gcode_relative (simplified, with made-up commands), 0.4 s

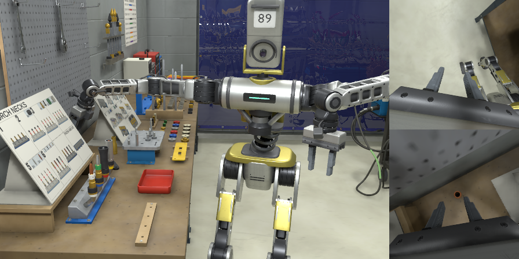R 111 -789 133, 0 -43 -90, -100 0 0, 45. L 375 223 182, 0 0 -100, -46 -89 0, 47. Base. Camera 1493 156 618, -92 -27 -29, -28 96 1

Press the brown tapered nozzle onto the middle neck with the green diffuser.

T1 G91 G1 X-7.9 Y-17.3 Z-25.1 A0.7 B0.2 C-2.1 S45.1
